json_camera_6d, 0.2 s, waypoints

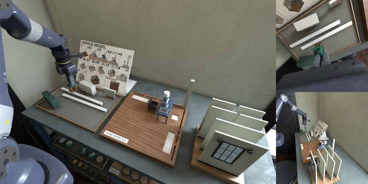R -365 -52 803, -1 76 65, 82 38 -43, 7. Base. Camera 660, 1 -76 -65
{"arm": {"position": [-0.365, -0.052, 0.803], "rotation": [0.575, -0.525, 0.628, 0.818, 0.381, -0.431], "gripper": 0.007}, "base": [0.000, 0.000, 0.000]}

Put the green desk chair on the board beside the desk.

{"arm": {"position": [-0.316, -0.041, 0.787], "rotation": [0.562, -0.530, 0.635, 0.827, 0.372, -0.421], "gripper": 0.005}, "base": [0.000, 0.000, 0.000]}
